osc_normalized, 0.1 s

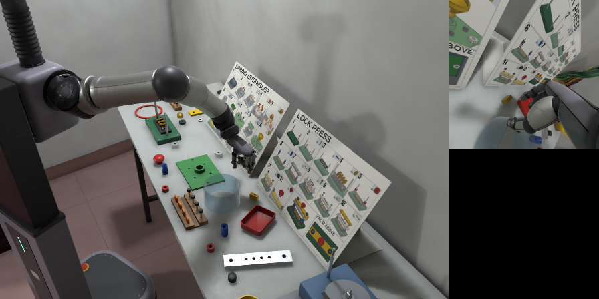R 387 -489 104, -18 0 -98, 12 -99 -2, 26, tips 13 13 105, 12 66 106, 5 36 62, -8 34 55. Base. Camera -472 -1062 887, 66 49 -57, 59 -81 -2

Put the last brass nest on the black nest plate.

[-0.002, -0.061, -0.078, -0.002, 0.009, -0.036, 0.36, 0.000, 0.000, 0.000, 0.000, 0.000, 0.000, 0.000, 0.000, 0.000, 0.000, 0.000, 0.000, 0.000, 0.000, 0.000]
